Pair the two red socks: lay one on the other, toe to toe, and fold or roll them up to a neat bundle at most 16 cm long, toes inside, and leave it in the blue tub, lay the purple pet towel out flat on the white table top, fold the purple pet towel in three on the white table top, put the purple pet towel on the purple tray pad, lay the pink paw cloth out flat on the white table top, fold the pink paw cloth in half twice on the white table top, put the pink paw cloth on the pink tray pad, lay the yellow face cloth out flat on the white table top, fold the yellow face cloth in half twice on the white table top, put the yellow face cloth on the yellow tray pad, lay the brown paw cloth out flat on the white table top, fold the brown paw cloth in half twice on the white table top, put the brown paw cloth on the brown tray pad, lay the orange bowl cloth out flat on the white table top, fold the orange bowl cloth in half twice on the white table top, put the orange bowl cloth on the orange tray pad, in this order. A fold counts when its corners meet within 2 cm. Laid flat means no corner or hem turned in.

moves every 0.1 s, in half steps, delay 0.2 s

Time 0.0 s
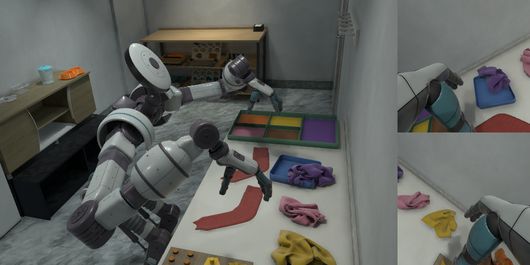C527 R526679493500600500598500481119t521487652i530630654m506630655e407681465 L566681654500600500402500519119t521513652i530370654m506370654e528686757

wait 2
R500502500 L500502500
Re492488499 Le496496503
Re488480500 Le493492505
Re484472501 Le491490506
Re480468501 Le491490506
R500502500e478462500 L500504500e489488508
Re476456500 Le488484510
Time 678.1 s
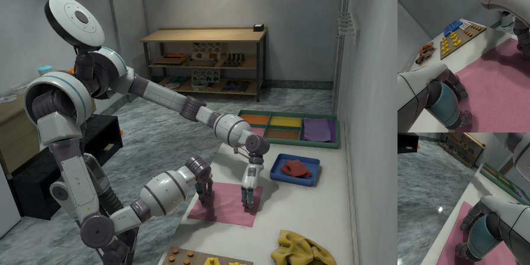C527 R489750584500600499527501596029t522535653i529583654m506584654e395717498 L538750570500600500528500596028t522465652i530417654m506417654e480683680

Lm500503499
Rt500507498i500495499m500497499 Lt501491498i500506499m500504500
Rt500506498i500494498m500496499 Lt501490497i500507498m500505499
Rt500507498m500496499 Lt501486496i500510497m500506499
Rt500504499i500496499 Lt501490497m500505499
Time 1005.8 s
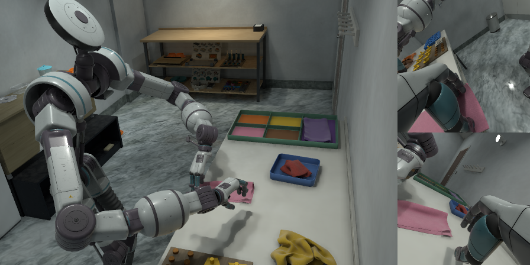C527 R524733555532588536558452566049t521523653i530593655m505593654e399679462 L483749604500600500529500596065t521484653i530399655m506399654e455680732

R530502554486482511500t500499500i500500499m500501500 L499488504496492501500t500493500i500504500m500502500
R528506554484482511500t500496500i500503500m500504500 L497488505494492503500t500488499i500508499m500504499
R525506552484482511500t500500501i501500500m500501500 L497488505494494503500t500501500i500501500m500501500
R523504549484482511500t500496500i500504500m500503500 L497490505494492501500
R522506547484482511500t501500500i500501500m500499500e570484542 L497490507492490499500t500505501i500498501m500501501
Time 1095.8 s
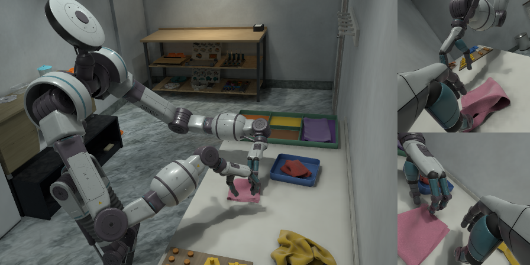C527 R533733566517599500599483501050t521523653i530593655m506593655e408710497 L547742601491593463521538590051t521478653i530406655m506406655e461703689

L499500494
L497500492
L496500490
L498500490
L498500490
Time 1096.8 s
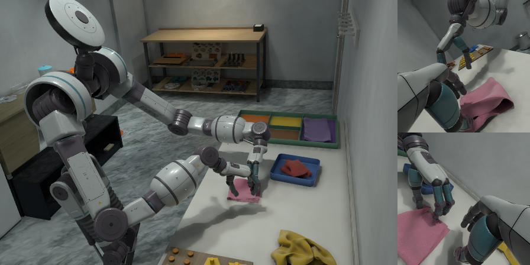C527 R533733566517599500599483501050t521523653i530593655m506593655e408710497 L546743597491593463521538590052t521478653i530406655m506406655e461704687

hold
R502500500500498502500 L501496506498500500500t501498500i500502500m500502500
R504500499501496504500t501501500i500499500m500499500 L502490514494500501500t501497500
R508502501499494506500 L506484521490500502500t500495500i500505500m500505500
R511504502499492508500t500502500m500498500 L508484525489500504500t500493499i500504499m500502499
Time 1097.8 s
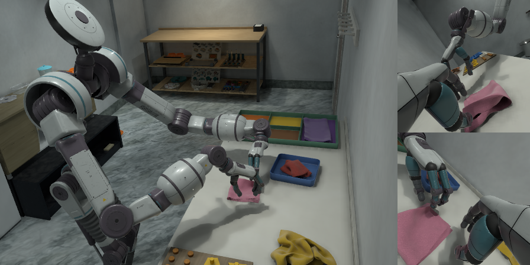C527 R537735568507600501599493511042t522528652i530590654m506591654e416706498 L549739605489587453520549585038t521471653i530413654m506413654e461703689

R528522523500490512500t500501500i500499500m500499500 L514508522494500501500t500490500i500510500m500510500
R520526521498490511500t500499500 L512510512496500501500t500491500i500505500m500505500
R511528518497490509500i500498500m500499500 L511514502498500500500t500497500i500505500m500505500
R505532515499492508500m500499500 L508524497t500497500i500505500m500505500
R502532512499492506500 L507530495t500497500
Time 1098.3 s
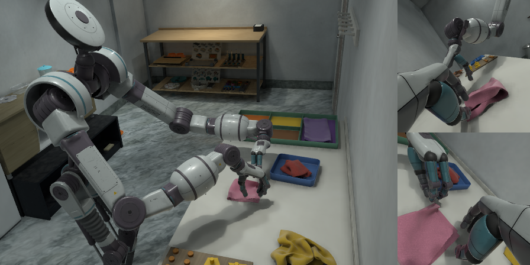C527 R543741573497600499598504520041t521527653i530589654m506589655e425704504 L552741609488585448519553583013t522458653i530425655m506425654e463702687

R501530506499494504500 L504528489t500496500
R502522502 L499522484t500493498i500505498m500502499
R500514500 L497516482t499500500i499500500m500501500
R498510500 L497512482t500498500i500501500
R500508500 L498508486t501494498i500504499m500502499
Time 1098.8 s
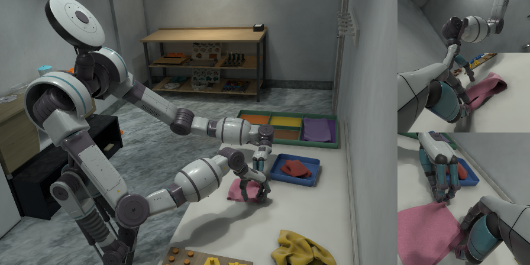C527 R543748575493600498597507524041t521527653i530588655m506588655e427704506 L553748606488585449519553583001t522453652i530432653m506430654e464702683

R500506500 Lt501490497i500507498m500503499
R500504500 Lt501493498i500505499
L500502500t500498500i500502500m500501500
R500502500 Lt500500501i500501499
Lt500501501i500501500
Ri500501500 Lt500501500i499500500
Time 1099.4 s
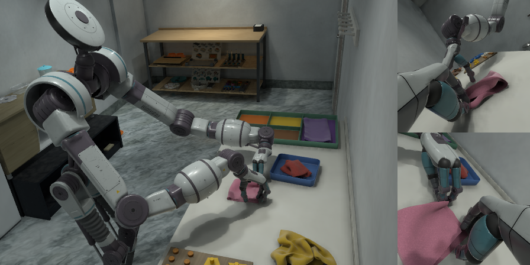C527 R543749575493600498597507524041t521527653i530588655m506588655e426705507 L553749604488585449519553583000t522449652i530434654m506433653e464702682

Lt500502500
Lm500500501
Lt500502501i501500500
Lt500502501
Li501499500
R500502500 L500504500
hold
R500504500 Lt500503501
hold
R502502498i501501500 Lm500499500
R501502494
R501502492
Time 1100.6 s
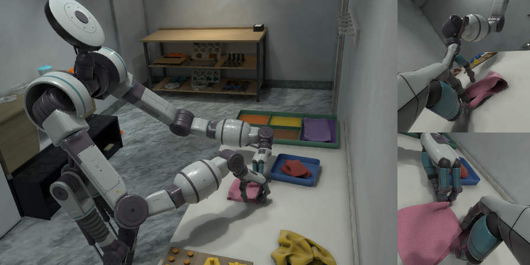C527 R543749575493600499597507524041t521527653i530588654m506588655e426705507 L553749604488585449519553583000t521450652i530433654m506433654e464702682

R499502492
R499502492
R501502492
R501504492i499499501
hold
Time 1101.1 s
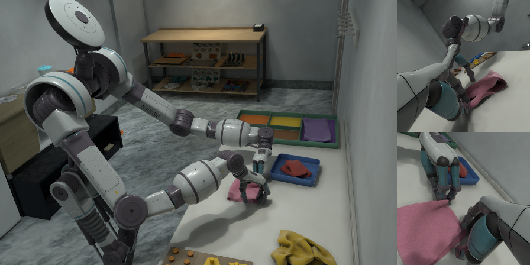C527 R543749573493600499597507524041t521527653i531589654m506588655e425705505 L553749604488585449519553583000t521449652i530433654m506432654e464702682

Ri499499500
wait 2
R502502498 L500506500
hold
L500506500
hold
R501502496
R501500494
R501500492e503494491
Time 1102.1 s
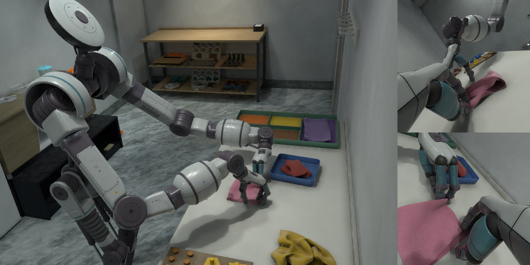C527 R543749573493600499597507524041t521527653i530588655m506588655e425705505 L553749605488585449519553583000t521449652i530432654m506432654e464702682

R501502492
R503502491
R501502494
R501502494
R499502496
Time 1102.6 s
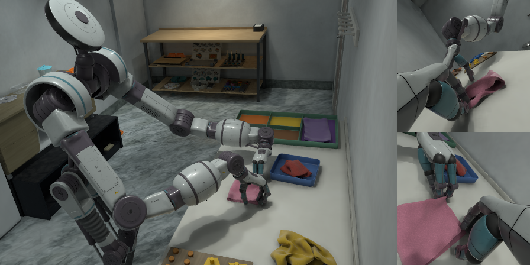C527 R543749571493600498597507524041t521527653i530588655m506588655e425704503 L553749605488585449519553583000t521449652i530432654m506432654e464703682

hold
hold
hold
R502496498 L501500506e502496510
R502492498 L500492514t500505501i500499500m500499500
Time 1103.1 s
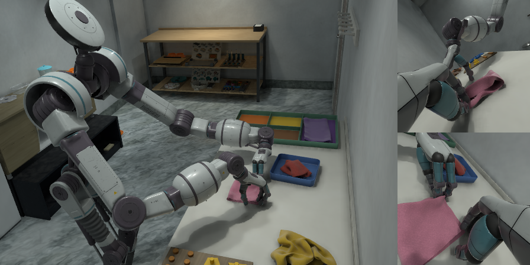C527 R543749570493600498597507524041t521527653i530588655m506588655e425704503 L553749605488585449519553583000t521449652i530432654m506432654e464702682

R500488500500494500500 L500480520502494500500t500508501i500496500m500496500
R498486502500488500500 L498472521504488499500t500504501i500497501m500497500
R494484499500480498500 L495468519510480500500t500505500i500495500m500495500
R492486499502474498500 L490464514512472500500t500502500i500498500m500498500
R489490498502470498500 L488466512514470498500t500505500i500495500m500495500
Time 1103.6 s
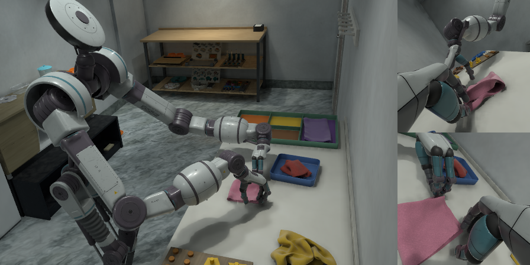C527 R542746570494600498594506532041t521527653i530588655m506588655e425702501 L553744609492587452512549586007t521455653i530429655m506428654e459704691

R489492498502470500500 L486470511512470498500t500502500i500498500m500499500
R494496499502476500500 L487476504512470500500t500504500i500495500m500496500
R496502499500482500500 L486484500511468502500t500502500i500498500m500499500
R496506501500486502500 L486486498511468504500t500505500i500495500m500495500
R498504500500488502500 L483488497511470504500t500502500i500499500m500498500
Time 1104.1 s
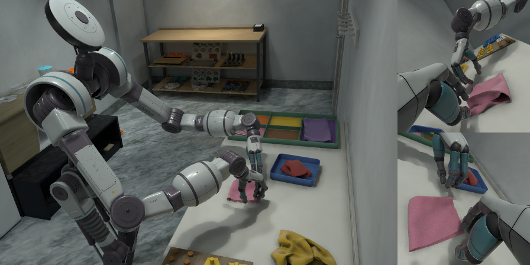C527 R540744570496600497585505553041t521527653i530588655m506588655e425699497 L550737611504593463487537592017t521460653i530423654m506424654e448708704

R498506500500488500500 L483488497511470504500t501505500i500496500m500495500
R498508500500488500500 L483490495511470504500t501502500i500498500m500498500
R498508500500490500500 L485490495511470504500t500505500i500495500m500495500
R498506500502490500500 L485492495511470504500t500501500i500498500m500498500
R498508500502488500500 L484494493511468504500t500504500i500496500m500496500
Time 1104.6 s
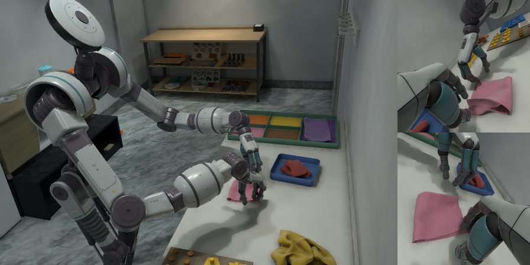C527 R540746570496600496578505562041t521527653i530588655m506588655e426698496 L546734611509596475460527588026t521465653i530419654m506419654e442709710

R500508500500488500500 L486496490511468502500t500502500i500498500m500499500
R500506500500490500500 L488498490511470504500t500505500i500495500m500495500
R500504500500494502500 L488500490511470506500t500502500i500499500m500499500
R500504500 L490500488509468507500t500505500i500496500m500496500
L487502486507468507500t500502500i500499500m500499500
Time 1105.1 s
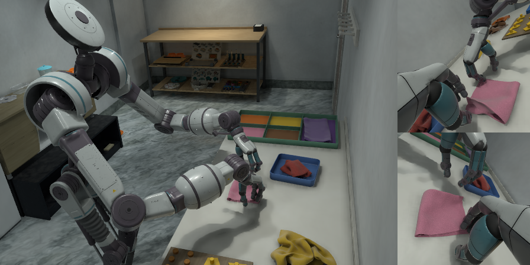C527 R539747570496600496572505569041t521527653i530588655m506588655e427697496 L542733609510599487436516575036t521470653i530414654m506414654e439713708

R498506500 L489502484507468507500t500505500i500495500m500495500
L489502482507468507500t500501500i500498500m500498500
R500504500 L490504479508468509500t500504500i500496500m500495500
R500504500 L490508477508470509500t500502500i500499500m500499500
R500504500 L490508475507472507500t500505500i500496500m500496500
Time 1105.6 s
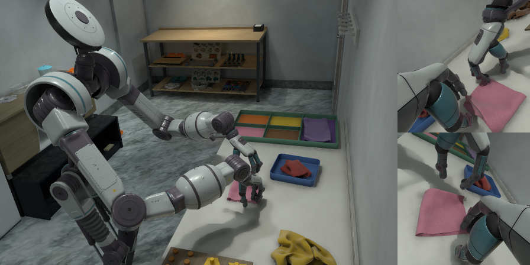C527 R539748570496600496572505569041t521527653i530588655m506588655e427697496 L539734606505600495416507553044t521474653i530410654m506410654e437718698

L490510477507474507500t500502500i500499500m500499500
L491508481505478505500t500504500i500496500m500496500
L493508485505484503500t501507500i499493500m500493500
R500502500 L494516491
L497522494502498502500
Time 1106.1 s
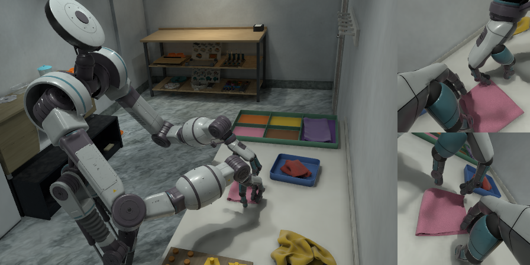C527 R539748570496600497572505569041t521527653i530588655m506588655e427698496 L537736601501600499406501534055t521480653i530404654m506404654e437721687

L498530502t500502500
L501530508500500500500
L502530512
Ri500501500 L502524514
L502522514
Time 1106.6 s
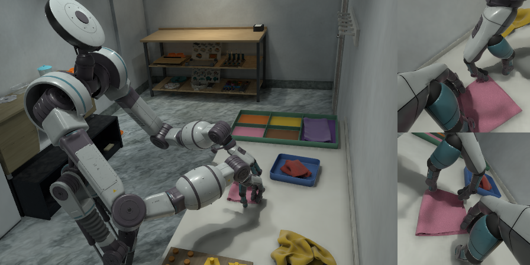C527 R539749570496600497572505569041t521527653i530588655m506588655e427698496 L537743601500600500406500533064t522484653i529400654m506400654e435723687

L502522512
L502520510
L503516508
L503512506
L501510504
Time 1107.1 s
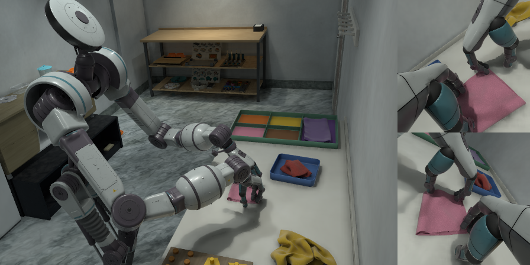C527 R539749570496600497572505569041t521527653i530588655m506588655e427698496 L537748604500600500406500533064t522484653i529400654m506400654e433723690

Ri501500500 L500508502
L500506500
hold
Li501499500
hold
Ri499500500
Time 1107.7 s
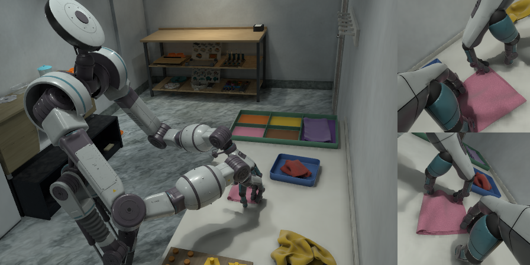C527 R539749570496600497572505569041t521527653i530588654m506588655e427698496 L538749605500600500406500533064t521484653i530400654m506400654e432724690

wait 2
R502492500 L500494500
R502484500 L500486500t500498500i500501500m500501500
R500472498 L502474500t500495500i500503500
R497468494 L500466500t500488500i499507500m500504500e515490503
R496464489 L500460500t501479498i499514499m500507499
R497466480 L498462500t502471494i499520497m500511498
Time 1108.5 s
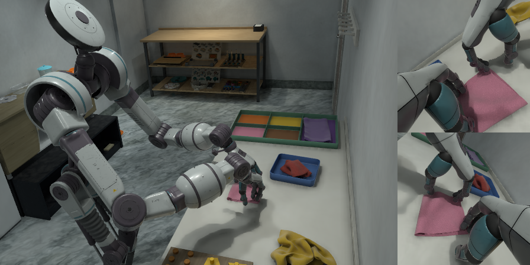C527 R539744569496600496572505569041t521527653i530588654m506588655e427696495 L538744605500600500406500533057t522480653i530403654m506401654e434723690

R495472472503500495500 L497468496500498502500i500517497m500511498
R494478467508500490500 L499472494500496500500t499512502i501494501m500501501
R493484463510500490500 L500476490500496500500
R495488460510498490500 L500480488t498517504i500491502m500498501
R498492468508500490500 L500486490500498500500t499507501i500497501m500499501
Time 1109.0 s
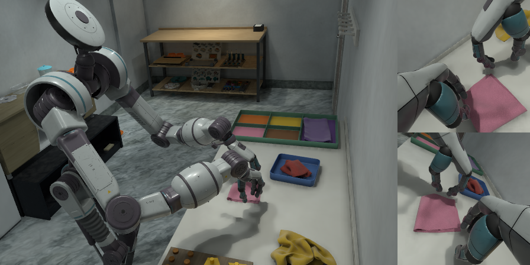C527 R538737562501600501572498569041t521527653i530588654m506588655e422695489 L537736604500600500405500531037t522468652i530412654m506410654e437721689

R499498474507500495500e478496479 L499494492500498500500t500502500
R500500488504500497500 Lm500499500
hold
hold
hold
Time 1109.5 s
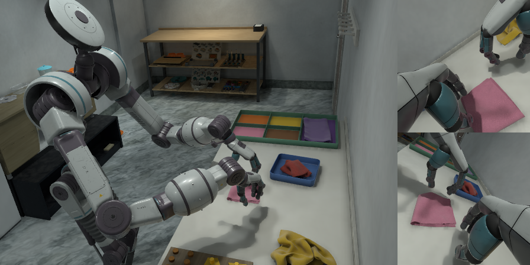C527 R538735557506600506572491569041t521527653i530588654m506588655e417694484 L537734602500600500405500530046t521475653i530409655m506409654e438721687

hold
hold
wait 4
L499504492
L497508484m500501500
L496512476
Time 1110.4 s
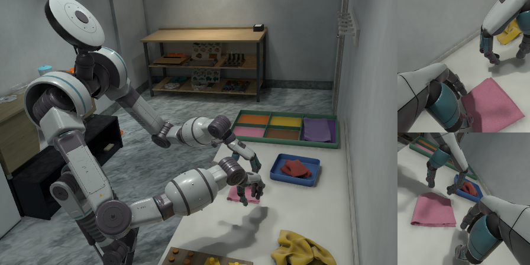C527 R538735557506600506572491569041t521527653i530588654m506588655e417694485 L537734602500600500405500530046t521475653i530409655m506408654e438721687

L497516474i500501500
L495522472
L496526474
L496528478
L497528482
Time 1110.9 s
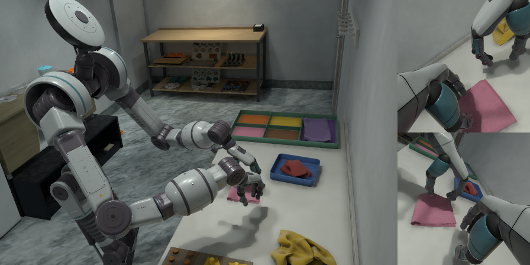C527 R538735557506600506572492569041t521527653i530588654m506588655e417694485 L536739595500600500405500530045t521475653i530410655m506409654e437723682

L496530487
L496530490
L499526494
L501520496
L500514498
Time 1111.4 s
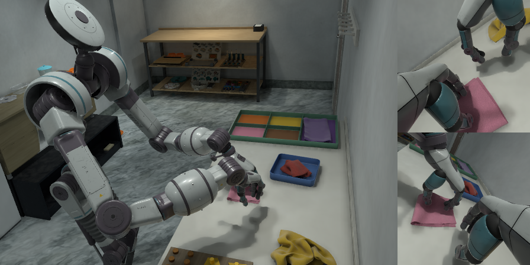C527 R538735557506600506572492569041t521527653i530588654m506588655e417694485 L535747592500600500405500530045t521475653i530410655m506409654e434724680

L500512500
L500508500
L500504500
hold
hold
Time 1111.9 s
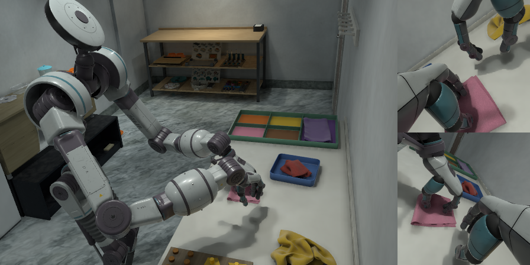C527 R538735557506600506572491569041t521527653i530588654m506588655e417694485 L535749591500600500405500530045t521475653i530410655m506410654e434725680

L495502505t500500501
L490502512
L483502521
L477504530m500500501
L470502538e479504540
L467504544i500499499
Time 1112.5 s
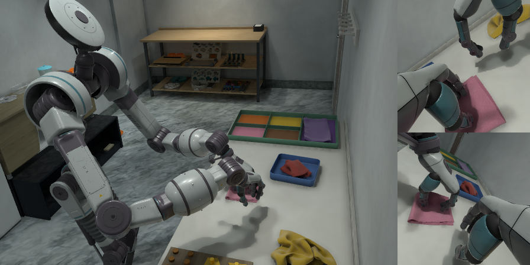C527 R538735557506600506572491569041t521527653i530588654m506588655e417694485 L532749595500600500405500530044t522474654i530410655m506409654e431726684

R500500500 L464504547t500501499
L460504550
L458504552i500500501
L459504554
L459504554m500500499
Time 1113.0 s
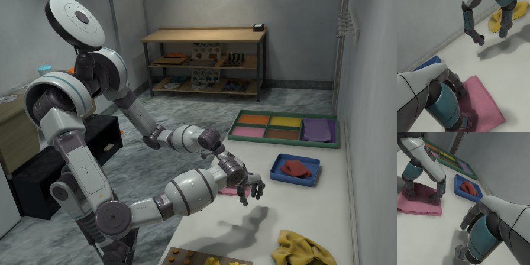C527 R538735557506600506572491569041t521527653i530588654m506588655e417695484 L523749607501600500405501530045t522474653i530409654m506409655e422726696

L459502554i500501500
L459502554t499501500
L461502554
L461502554m501501500
L462502551t500501501
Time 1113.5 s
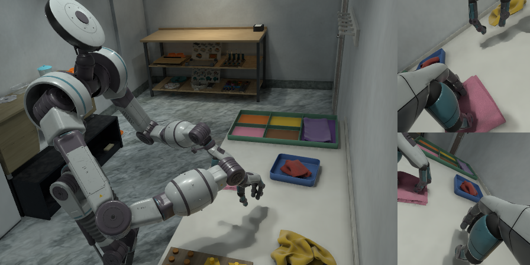C527 R538735557506600506572491569041t521527653i530588654m506588655e417695484 L512749621501600500405501530045t521474653i530409655m506409654e410725710

L464502547e466482551
L467502542t500501501m500500501
L474502535i500501499
L478502526m499500500
L483502519m499500500
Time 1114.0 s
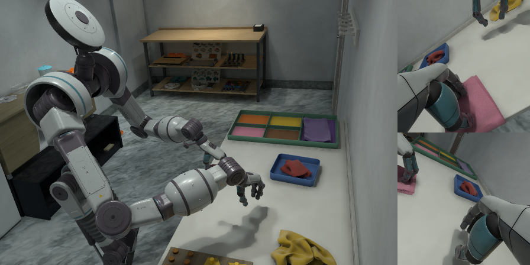C527 R538735557506600506572491569041t521527653i530588654m506588655e417695484 L503749632501600500405501530045t521475654i530410655m507410655e401721722

L490502512i500499501
L495502507i500499501
hold
hold
hold
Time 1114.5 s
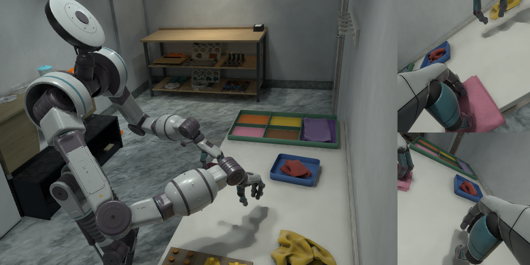C527 R538735557506600506572491569041t521527653i530588654m506588655e417695484 L501749635500600500405500530045t521475654i530410655m506410655e399720725

L500492500m500499500
L500482502t500501500i500499500
L498476502499500492500t500502500i500498500m500498500
L492476501495500485500t500500499i500499500m500499500
L482478501492500477500t500502500i500498500m500498500
L476480502491500473500t500500499i500499500m500499500
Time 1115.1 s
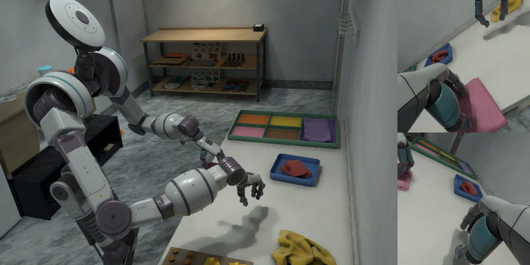C527 R538736557506600506572491569041t521527653i530588654m506588655e417695484 L501745635505600499405505530048t521476654i530408655m506408655e397719727

L472486505491500469500t500503500i500497500m500497500
L470490505491500469500t500501500i500499500m500499500
L468496506491500469500t500503500i500498500m500498500
L467502506491500469500t500501500
L463510509491500469500t500502500i500498500m500498500
